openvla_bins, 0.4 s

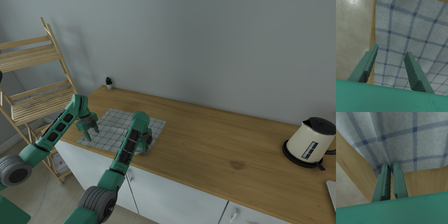R -126 224 983, 3 77 64, 37 -60 71, 9. L -440 141 1015, 2 77 64, 37 -60 71, 57. Base. Camera 1655, -3 -77 -63

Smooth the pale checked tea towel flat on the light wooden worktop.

125 130 122 128 127 129 85 137 133 124 128 128 128 137 128 128 128
